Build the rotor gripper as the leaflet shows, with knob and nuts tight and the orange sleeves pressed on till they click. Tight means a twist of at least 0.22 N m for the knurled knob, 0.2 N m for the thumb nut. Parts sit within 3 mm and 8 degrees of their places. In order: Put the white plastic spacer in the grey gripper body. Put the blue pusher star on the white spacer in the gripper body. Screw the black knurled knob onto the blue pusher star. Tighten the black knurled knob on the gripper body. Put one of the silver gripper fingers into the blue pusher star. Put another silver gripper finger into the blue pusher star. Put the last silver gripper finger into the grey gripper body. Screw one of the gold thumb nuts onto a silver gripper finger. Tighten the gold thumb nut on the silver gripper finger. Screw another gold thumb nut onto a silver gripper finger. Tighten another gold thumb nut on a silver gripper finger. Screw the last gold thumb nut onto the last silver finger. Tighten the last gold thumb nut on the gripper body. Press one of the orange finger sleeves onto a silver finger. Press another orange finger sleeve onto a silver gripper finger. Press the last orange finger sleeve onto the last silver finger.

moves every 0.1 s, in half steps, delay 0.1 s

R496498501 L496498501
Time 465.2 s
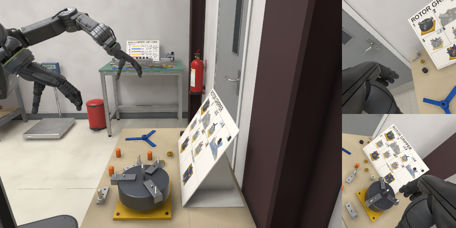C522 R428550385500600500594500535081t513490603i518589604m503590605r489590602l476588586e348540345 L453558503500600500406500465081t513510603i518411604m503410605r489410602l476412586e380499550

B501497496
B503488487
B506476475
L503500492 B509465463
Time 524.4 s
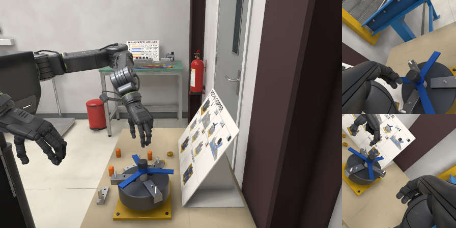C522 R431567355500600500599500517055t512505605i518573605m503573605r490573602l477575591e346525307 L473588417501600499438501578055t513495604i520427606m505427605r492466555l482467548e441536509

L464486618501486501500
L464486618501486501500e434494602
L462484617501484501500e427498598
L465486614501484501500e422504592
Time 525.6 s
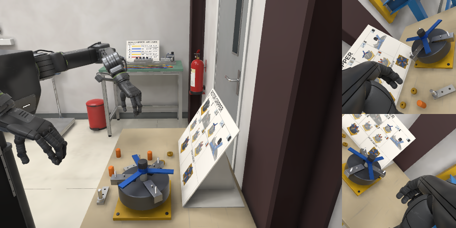C522 R431567355500600500599500517055t512505605i518573605m503573605r490573602l477575591e346524307 L459582461501600500424501565055t513495604i520427606m506427605r492466556l482467550e412538547

hold
B500501500
B498507500
B495520500
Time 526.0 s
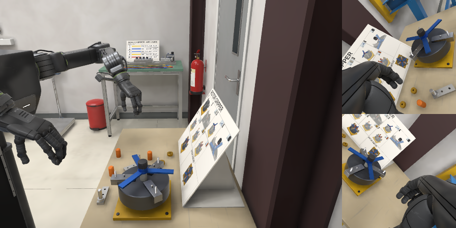C522 R431567355500600500599500517055t512505605i518573605m503573605r490573602l477575591e346524307 L459582462500600500424500564055t513495604i520427606m506427605r492466556l482467550e413538547

B491533500
B488544501
B486552501
B486557501
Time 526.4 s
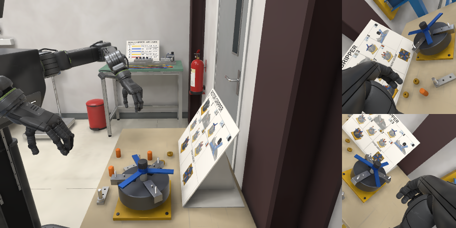C522 R431567368500600500599500517055t512505605i518573605m503573605r490573602l477575591e347524321 L459582475500600500423500564055t513495604i520427606m506427605r492466556l482467550e412538561

B486557501
B486553501
B488545500
B491534500
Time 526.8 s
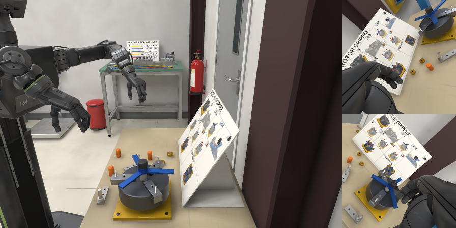C522 R432567395500600500598500518055t512505605i518573605m503573605r490573602l477575591e347524346 L460583501500600500423500564055t513495604i520427606m506427605r492466556l482467550e412538586

B494522500
hold
hold
hold
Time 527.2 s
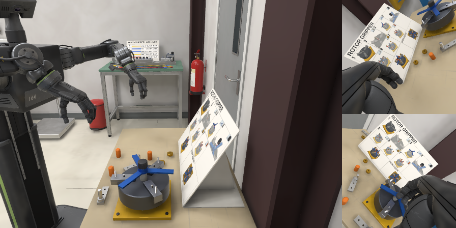C522 R431567406500600500598500518055t512505605i518573605m503573605r490573602l477575591e347525357 L460582513500600500423500564055t513495604i520427606m506427605r492466556l482467550e413538596

hold
hold
hold
hold
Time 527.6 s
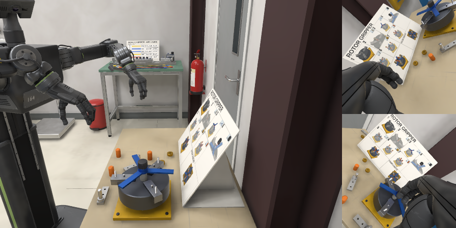C522 R431567405500600500598500517055t512505605i518573605m503573605r490573602l477575591e347524356 L460582511500600500423500564055t513495604i520427606m506427605r492466556l482467550e412538596

hold
hold
hold
hold
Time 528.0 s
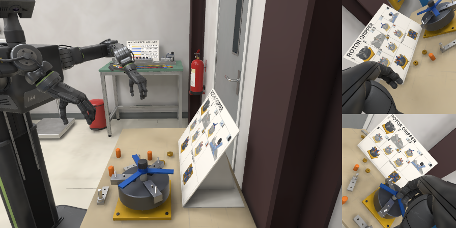C522 R431567405500600500598500517055t512505605i518573605m503573605r490573602l477575591e347524356 L460582511500600500423500564055t513495604i520427606m506427605r492466556l482467550e412538596

hold
Rt500499500i500501501m500501500
Rt500496500i501505501m500504500r500494499l500499501
Rt500490500i501509501m501509501r500473489l501485501
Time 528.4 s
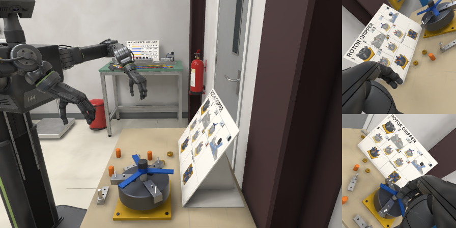C522 R431567405500600500598500517056t512505605i518574606m503573605r490573602l477575592e347524356 L460582511500600500423500564055t513495604i520427606m506427605r492466556l482467550e412538596

Rt500487499i502510500m502513500r501465473l505462489
Rt500489498i501510498m502512499r502470461l505461469
Ri501506498m501508499r502487468l503478460
Rr501497484l501495473
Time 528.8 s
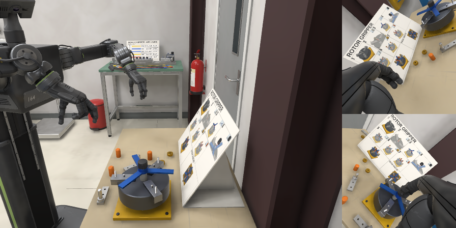C522 R431567405500600500598500517081t512492604i520587605m505587605r491534568l482533571e347524356 L460582511500600500423500564055t513495604i520427606m506427605r492466556l482467550e412538596

hold
Rr500500496l500501496
Rr500501497
Rr500500498
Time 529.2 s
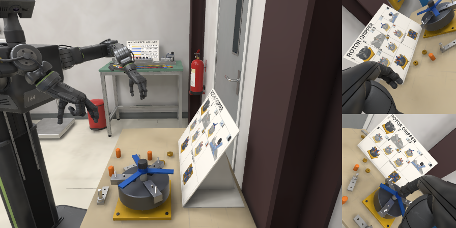C522 R431567405500600500598500517081t512490603i520586605m505590605r492534557l482533551e347524356 L460582511500600500423500564055t513495604i520427606m506427605r492466556l482467550e412538596

R496500496500502500500r500500499
R496500487500504500500
R493500476499508499500e487498501
R492500466499512499500e477496500
R487500457499516499500e473500501
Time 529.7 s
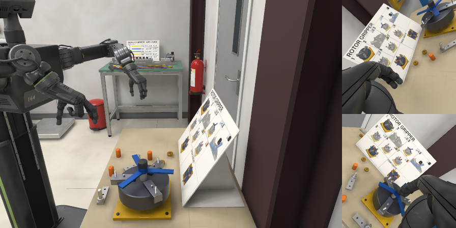C522 R431567403500600500599500515081t512490603i520586605m505590605r492534556l482533550e346525356 L460582511500600500423500564055t513495604i520427606m506427605r492466556l482467550e412538596

R485502450499518499500e466504499
R483504444499522499500e462510498
R480506442501524499500e460514499
R477510442504524499500e458522499
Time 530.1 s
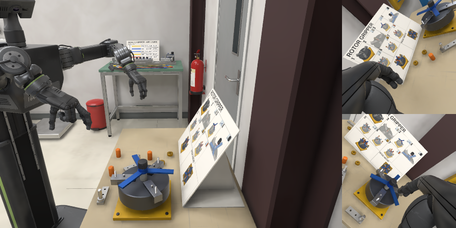C522 R429567396501600500600499506081t512490603i520586605m505590605r492534556l482533550e339526356 L460582511500600500423500564055t513495604i520427606m506427605r492466556l482467550e412538596

R477516444507524499500e460530499
R480520453509522497500e466536499
R484526463510522499500e473540498
R489530474511518497500e479546498
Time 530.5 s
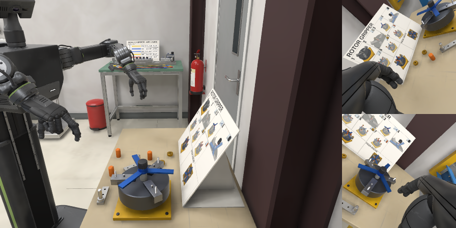C522 R425570384502600504599498490081t512490603i520586605m505590605r492534556l482533550e332532356 L460582511500600500423500564055t513495604i520427606m506427605r492466556l482467550e412538596

R496534487514514497500
R504536504514510497500
R510538519514504500500e516562496
R518534533513500499500e527548496
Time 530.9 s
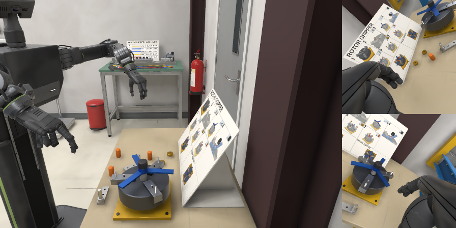C522 R425576382505599512598498480081t512490603i520587605m505590605r492534556l482533550e329541355 L460582511500600500423500564055t513495604i520427606m506427605r492466556l482467550e412538596

R527530546510496499500e541542497
R533526554506492500500e552536497
R534520559503488500500e559526498
R534516562500486500500e564514500
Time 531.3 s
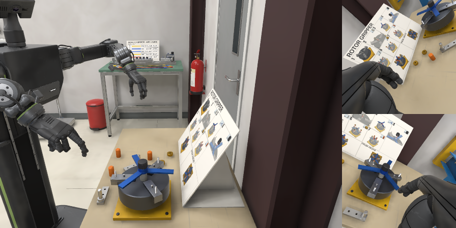C522 R430582389505598519598499481081t512490603i520587605m505590605r492534556l482533550e336550355 L460582511500600500423500564055t513495604i520427606m506427605r492466556l482467550e412538596

R531510561496484501500e568502501
R529506559492484500500e566490503
R524504551489484500500e562482504
R520502541487486501500e554478504
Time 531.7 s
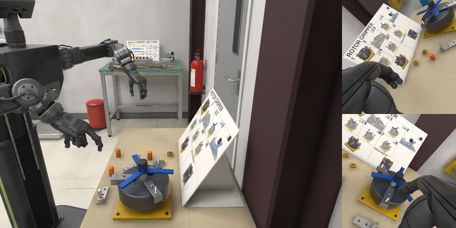C522 R436585399502599517600500490081t512490603i520587605m505590605r492534556l482533550e347551355 L460582511500600500423500564055t513495604i520427606m506427605r492466556l482467550e412538596

R516500534486488503500e548476504
R514500526484490501500e545474507
R511498520486492500500e535474505
R508498514486494500500e528474503
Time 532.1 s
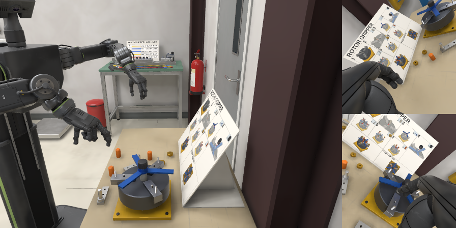C522 R439585405500600509600500498081t512490603i520587605m505590605r492534556l482533550e356547356 L460582511500600500423500564055t513495604i520427606m506427605r492466556l482467550e412538596

R505496509489496500500e521476502
Re517484503
R501498501496498501500
R500498500497500500500
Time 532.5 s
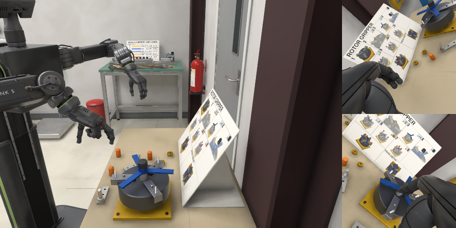C522 R441585407500600501600500501081t512490603i520588605m505590605r492534556l482533550e360542356 L460582511500600500423500564055t513495604i520427606m506427605r492466556l482467550e412538596

hold
hold
hold
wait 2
R497528500t500510501i500495500m500495500
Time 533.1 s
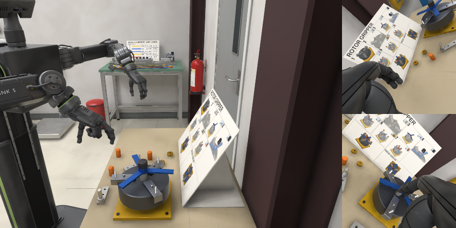C522 R441585407500600500600500501081t512490603i520588605m505590605r492534556l482533550e361542356 L460582511500600500423500564055t513495604i520427606m506427605r492466556l482467550e412538596

R497558500t500516501i500489500m500489500
R497588500t500516501i500490500m500488500
R497604500t500514500i500493499m500488500e506532503
R496610501t500512500i500492499m500488500e506536503
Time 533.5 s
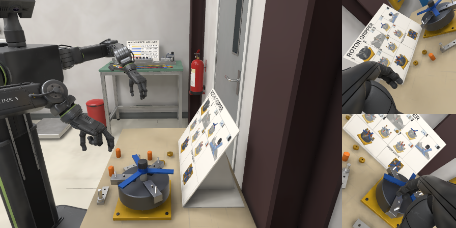C522 R441593407500600500600500501062t512504604i520577606m505580605r492534556l482533550e361545357 L460582511500600500423500564055t513495604i520427606m506427605r492466556l482467550e412538596

R496608501t500506500i500489500m500488500e511534506
R496590501t500501500i500497500m500496500e508536506
R496568501t501513498i500496500m500496499r500500499l500500499e507526504
R497540500t500501500m500498500r499500500
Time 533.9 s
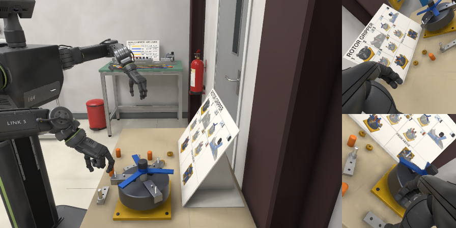C522 R441613407500600500600500501041t512514604i520567605m505567605r492534556l482533550e362551357 L460582511500600500423500564055t513495604i520427606m506427605r492466556l482467550e412538596

Rt501508499i500494499m500494499r500500499
Rt502521493i499485497m500486496r500500498l501500498
Rt500501500i500498500m500499500r500500501l501500500
Rt499490502m500504502r500500501
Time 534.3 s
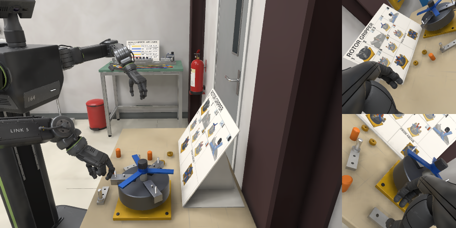C522 R441618407500600500600500501021t513526603i519560604m505559604r492534554l482533549e363554358 L460582511500600500423500564055t513495604i520427606m506427605r492466556l482467550e412538596

hold
R499500501l500500501
R501508504t500497500
R504518507
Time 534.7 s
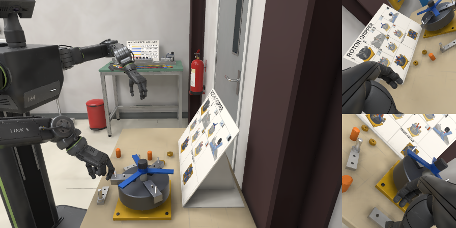C522 R441618407500600500600500501033t512517604i520562605m505563605r492534555l482533550e363554358 L460582511500600500423500564055t513495604i520427606m506427605r492466556l482467550e412538596

R506532506i500501500
R506542506
R501550504
R500550503
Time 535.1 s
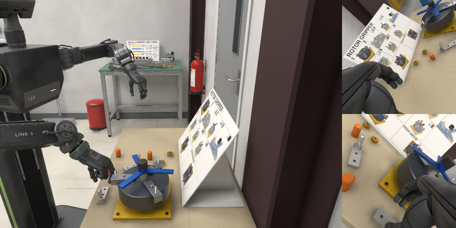C522 R442623408500600500600500501034t512516604i520563605m505563605r492534555l482533550e365556359 L460582511500600500423500564055t513495604i520427606m506427605r492466556l482467550e412538596

R499544501
R497534500
R497518500
hold
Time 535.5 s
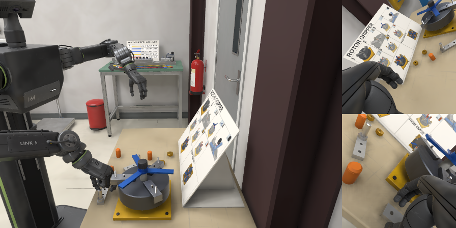C522 R442631409500600500600500501035t512516604i520563605m505563605r492534555l482533550e366560360 L460582511500600500423500564055t513495604i520427606m506427605r492466556l482467550e412538596

R499500501
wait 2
Rt500502500i500498500m500497500
Rt500504500i500496500m500495500
Rt500504500i500496500m500494500
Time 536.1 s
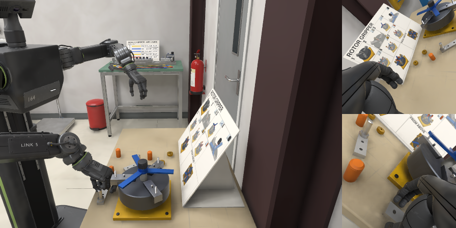C522 R442632409500600500600500501032t512517604i520562605m505562606r492534555l482533550e366561360 L460582511500600500423500564055t513495604i520427606m506427605r492466556l482467550e412538596

Rt500504500i500496500m500494500
Rt500503500i500496500m500494499
Rt500503500i500496500m500494499
Rt500503500i500496500m500495500
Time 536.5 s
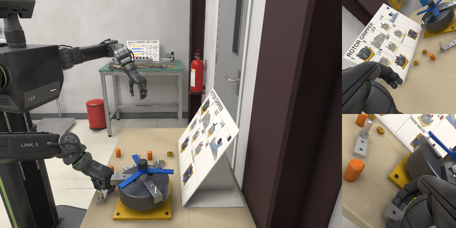C522 R442632409500600500600500501022t513521604i520557605m505555605r492534555l482533550e366561360 L460582511500600500423500564055t513495604i520427606m506427605r492466556l482467550e412538596

Rt500499500i500496500m500501500
Ri500496500m500501500
Ri500495500
Rt501506499i500499499m500497499
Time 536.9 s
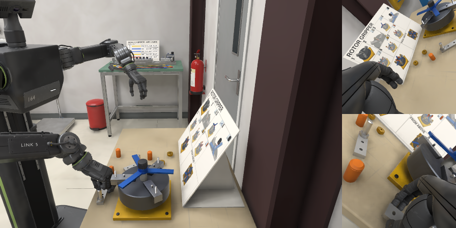C522 R442632409500600500600500501021t512520604i520553605m505554605r492534555l482533550e366561360 L460582511500600500423500564055t513495604i520427606m506427605r492466556l482467550e412538596

Rt502517496i499495498m500492497r500500498l500500498
Rt503525492i499491496m499488495
Rt502525491i498489496m499488495r500500497l501500498
Ri498488496m499487495l501500498
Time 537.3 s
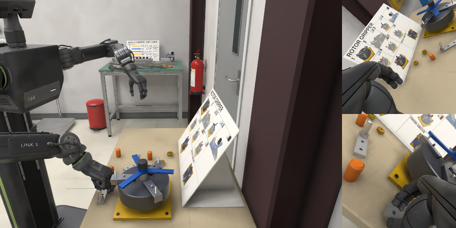C522 R442632409500600500600500501017t513523604i520553605m505553605r492534554l482533548e366561360 L460582511500600500423500564055t513495604i520427606m506427605r492466556l482467550e412538596

Rr500500498
Rr500500498l500500498
Rr500500498l500500498
hold
Rr500500498l500501498
R499496499
R499478499
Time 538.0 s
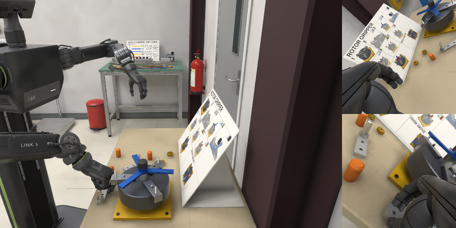C522 R442632409500600500600500501016t513523604i519552605m505552605r492533550l482533545e366561360 L460582511500600500423500564055t513495604i520427606m506427605r492466556l482467550e412538596

R500454500501502499500r500501499l500501499
R508426503501508499500
R518404507500514500500e517460498
R527390510500518500500
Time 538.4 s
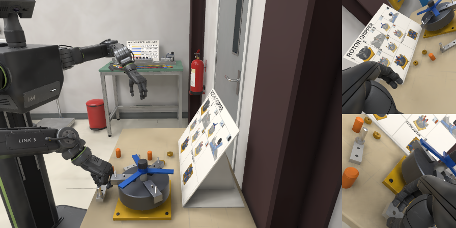C522 R443625409500600500600500500016t513523604i519552605m505553606r492534548l482535543e366558360 L460582511500600500423500564055t513495604i520427606m506427605r492466556l482467550e412538596

R532384513500520500500m499487493r500501499
R539384515500522500500
R546386516499522501500
R559396515499522501500e565458527
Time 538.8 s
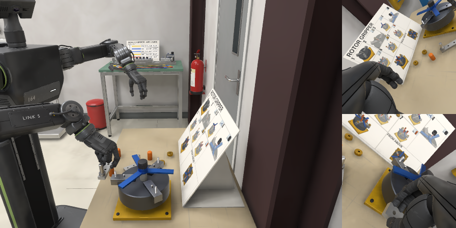C522 R449606411501600501599499488016t513523604i519552605m504552605r492535547l482535543e371551360 L460582511500600500423500564055t513495604i520427606m506427605r492466556l482467550e412538596

R575408517500522500500e577442537
R593430519500524500500e585428551
R606452518500524500500e589424564
R613478516499524499500e592454575
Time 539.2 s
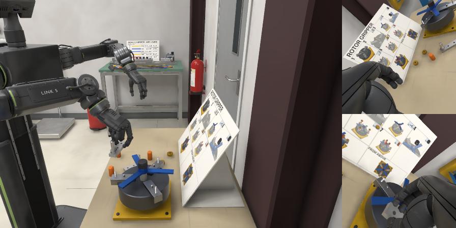C522 R462589414500600501596501474016t513523604i519552605m504552605r492535547l482535543e384541366 L460582511500600500423500564055t513495604i520427606m506427605r492466556l482467550e412537596

R614504515499524499500e589488581
R599538513499524499500e578516578
R576564510500524497500
R544574505499518496500
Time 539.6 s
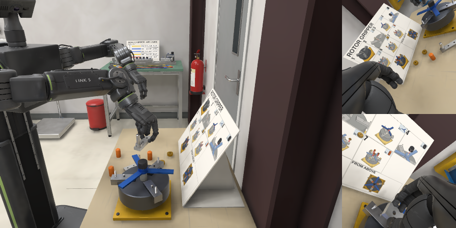C522 R480588416499600501592501461016t513523604i519552605m504552605r492535547l482535543e399536380 L460582512500600500423500564055t513495604i520427606m506427605r492466556l482467550e412537596

R520564500499514496500t501524491m501488494r499501499
R503542497
hold
R496506499
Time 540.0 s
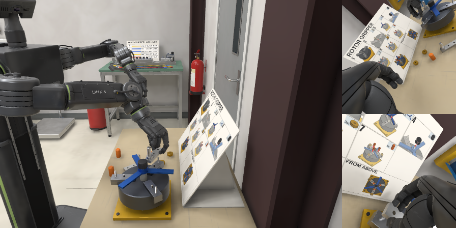C522 R488600417500600500587500451016t512523604i519552605m506552605r491536547l482535543e405542386 L460582512500600500423500564055t513495604i520427606m506427605r492466556l482467550e412538596

hold
hold
hold
hold
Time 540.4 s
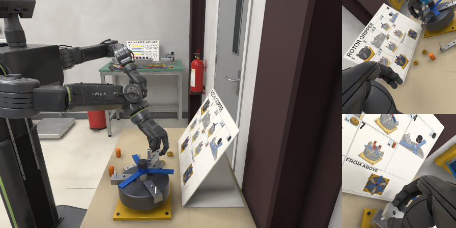C522 R488601417500600500587500451016t512523604i520552605m507553605r491536547l482535543e404543386 L460582512500600500423500564055t513495604i520427606m506427605r492466556l482467550e412538596

hold
R497498497
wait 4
R497500500497504503500
R499504501493508504500
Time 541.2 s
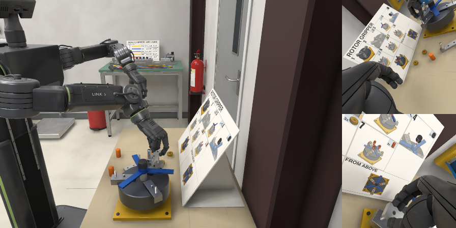C522 R488601417500600500587500451016t512523604i520552605m507553605r491536547l482535543e404543386 L460582512500600500423500564055t513495604i520427606m506427605r492466556l482467550e412538596

R499506501490510507500e519494526
R500506500489510505500
R500506500t503524491m498487494e514488523 Le503498497
R499508499e508488514
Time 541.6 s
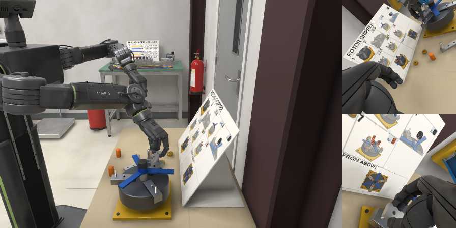C522 R488602417497600494584500446016t512523604i520552605m507553605r491536547l482535543e407542389 L460582512500600500423500564055t513495604i520427606m506427605r492466556l482467550e412538596

R496508499
R496506499
R497506500
R497506500
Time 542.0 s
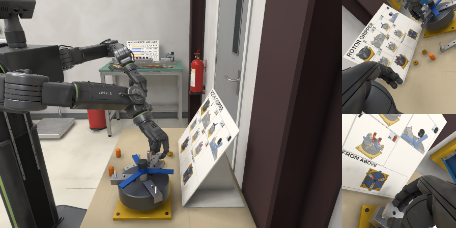C522 R488604417496600494584499445016t512523604i519552605m506553605r491536547l482535543e408541391 L460582512500600500423500564055t513495604i520427606m506427605r492466556l482467550e412538596

R499506499
R499506499
R497508500
R497510500
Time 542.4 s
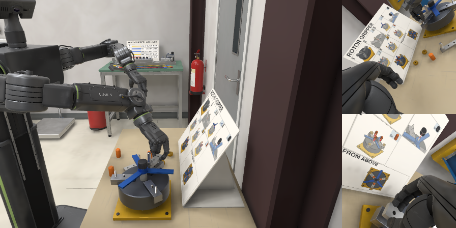C522 R488605417496600494584500445016t512523604i519552605m506553605r491536547l482535543e408542391 L460582512500600500423500564055t513495604i520427606m506427605r492466556l482467550e412538596

R496510499
R497512497
R496512499
R497512500
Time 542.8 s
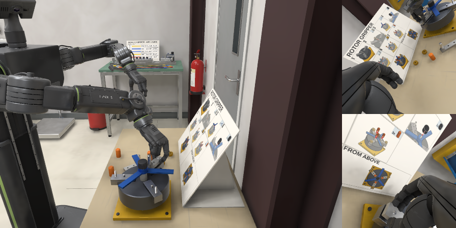C522 R488608417497600494584499445016t512523604i519552605m506553605r491536547l482535543e408543391 L460582512500600500423500564055t513495604i520427606m506427605r492466556l482467550e412538596

hold
hold
hold
R497502500t503518494i499491497m499490495
Rt501506498i500497499m500496498
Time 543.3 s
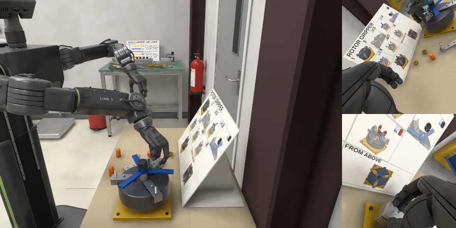C522 R488609417497600494584499445017t512523604i520552605m506553605r491536547l482535543e408544392 L460582512500600500423500564055t513495604i520427606m506427605r492466556l482467550e412538596

Rt500499500i500501500m500501500
Rt500499500i500501500m500501500
Rt500499500i500502500m500502500
R497492497t500498500i500502500m500502500
R497474497501502499500t500495500i500506500m500506500r500499501l500500501
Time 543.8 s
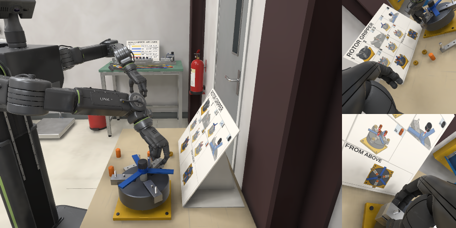C522 R488609417496600494584500445021t512521604i520554605m506555605r491536547l482535543e408544392 L460582512500600500423500564055t513495604i520427606m506427605r492466556l482467550e412538596

R493454501504504499500t500490500i500511500m500511500l500499503e499476496
R468450519506510497500t501486500i500515500m500515500r500499505e493452493
R441458540506518497500t501488500i500513500m500513500r500499504l501498504e496440499
R414478558504522496500i500508500l501499503e498428510
